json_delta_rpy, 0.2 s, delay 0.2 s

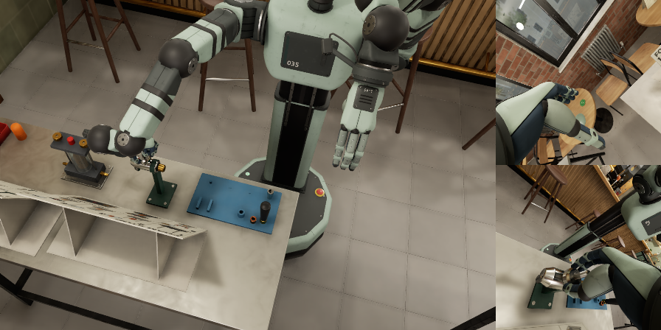R 462 -377 186, 0 0 -100, -89 45 0, 28, tips 12 19 104, 20 59 105, 5 60 106, -9 36 47. L 551 114 552, 0 0 -100, -100 0 0, 81, tips 13 10 103, 18 -89 104, 3 -89 105, -11 -90 102. Base. Camera 1042 43 1126, -56 -12 -82, -27 96 4

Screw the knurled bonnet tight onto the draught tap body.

{"right": {"position": {"x": 0.6, "y": 0.1, "z": 0.0}, "rotation": {"roll": -0.1, "pitch": -0.3, "yaw": -11.9}, "grip": 0.16}, "left": {"position": {"x": -0.1, "y": -0.6, "z": 0.0}}}
